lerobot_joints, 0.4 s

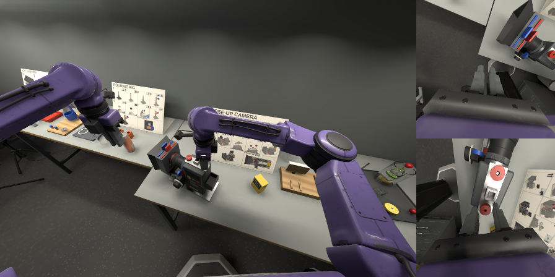R joints 94 21 95 98 -46 -118 -148, 450 -3 1081, -1 0 -100, 100 -8 -1, 33. L joints 131 60 66 102 -27 -122 -110, 479 300 1185, 0 0 -100, -18 -98 0, 12. Torso joints 820. Base. Camera 131 -3 1538, 70 -3 -71, -4 -100 0
{"right_j1.pos": 93.7, "right_j2.pos": 20.7, "right_j3.pos": 94.8, "right_j4.pos": 97.9, "right_j5.pos": -45.8, "right_j6.pos": -117.9, "right_j7.pos": -148.4, "right_grip.pos": 35, "left_j1.pos": 130.7, "left_j2.pos": 60.4, "left_j3.pos": 66.4, "left_j4.pos": 101.6, "left_j5.pos": -26.9, "left_j6.pos": -121.6, "left_j7.pos": -109.6, "left_grip.pos": 13, "t1.pos": 819.6, "forward.pos": 0.0, "left.pos": 0.0, "turn_left.pos": 0.0}

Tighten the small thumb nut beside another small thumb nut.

{"right_j1.pos": 92.8, "right_j2.pos": 20.8, "right_j3.pos": 94.4, "right_j4.pos": 98.3, "right_j5.pos": -47.4, "right_j6.pos": -116.8, "right_j7.pos": -148.4, "right_grip.pos": 35, "left_j1.pos": 130.6, "left_j2.pos": 60.3, "left_j3.pos": 66.4, "left_j4.pos": 101.6, "left_j5.pos": -26.9, "left_j6.pos": -121.6, "left_j7.pos": -109.6, "left_grip.pos": 13, "t1.pos": 819.6, "forward.pos": -0.1, "left.pos": 0.0, "turn_left.pos": 0.0}
